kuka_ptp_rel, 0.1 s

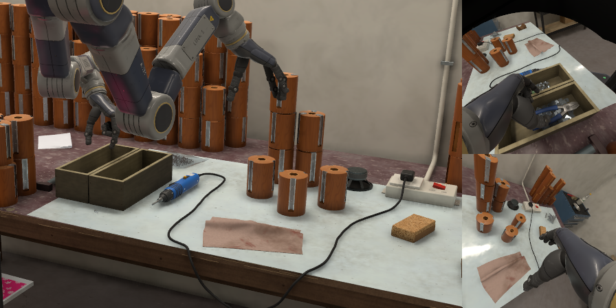R joints -38 40 3 87 -22 -95 27, 523 43 341, 0 0 -100, 100 0 0, 96, tips 15 -12 123, 21 106 124, 4 106 125, -13 107 122, -28 104 102. L joints 67 32 -2 49 29 -115 -100, 268 466 126, -31 -28 -91, -68 73 1, 38, tips 15 -11 124, 14 -84 125, 6 -44 74, -9 -40 65, -21 -39 59. Torso joints 658. Camera -196 -1437 718, 39 87 -30, 92 -40 4

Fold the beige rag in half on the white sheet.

R: PTP_REL {A1 0.05, A2 0.00, A3 0.03, A4 -0.01, A5 0.04, A6 0.02, A7 -0.05}
L: PTP_REL {A1 2.79, A2 -2.08, A3 -4.16, A4 5.39, A5 3.29, A6 0.12, A7 1.46}
L: GRIP(32.4)
L: SET_index({index_x -0.8, index_y 2.0, index_z 0.0})
